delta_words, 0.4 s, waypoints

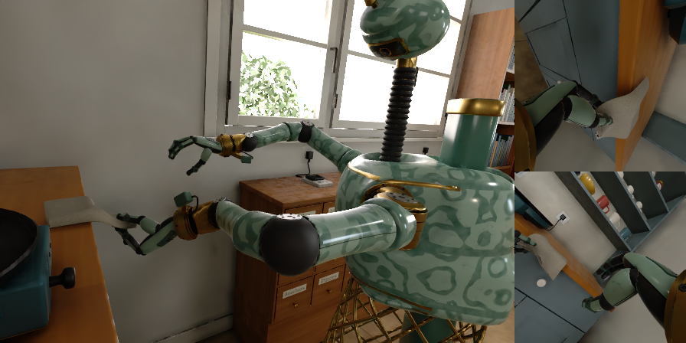R -185 164 748, -63 71 -33, -63 -71 -32, 50, tips 12 8 105, 18 70 106, 3 71 105. L -244 240 520, -93 -24 29, 33 -89 32, 0, tips 13 -28 106, 20 -42 105, 2 -40 106. Camera 1088, 2 22 97, 100 -7 0

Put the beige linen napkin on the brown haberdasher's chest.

R right 0 open 1t500499500i500500500m500500500 L right 17 up 18 tipaway 14 cw 4 tipright 8t502474490i496514494m502509495
